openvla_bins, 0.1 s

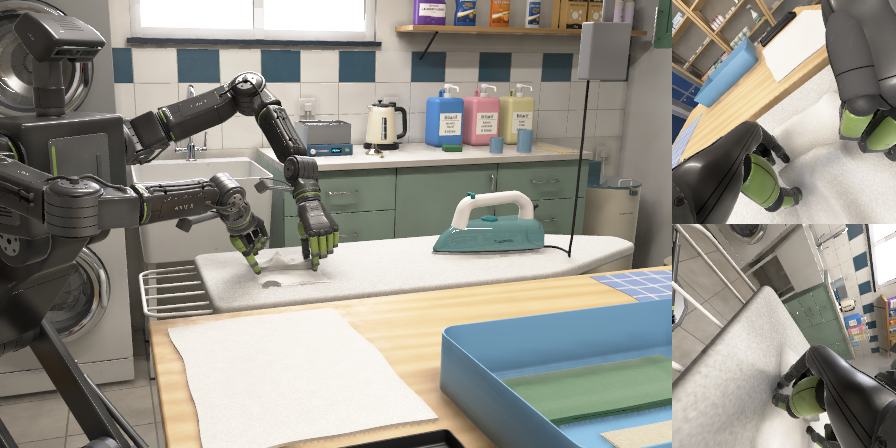R -176 93 1480, 38 88 29, -18 -23 96, 0, tips 15 34 125, 16 56 127, 6 44 75, -10 40 67, -21 39 60. L -52 89 1504, 2 97 24, -38 -22 90, 26, tips 15 -10 124, 16 -59 125, 7 -43 74, -10 -40 66, -21 -39 59. Camera 462, 1 -97 -24

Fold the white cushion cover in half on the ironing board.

128 128 128 128 128 128 0 128 127 127 128 125 127 128 128 128 128 128 128 128 128 128 128 128 128 128 128 128 66 128 128 128 128 130 128 128 128 128 128 128 128 128 128 128
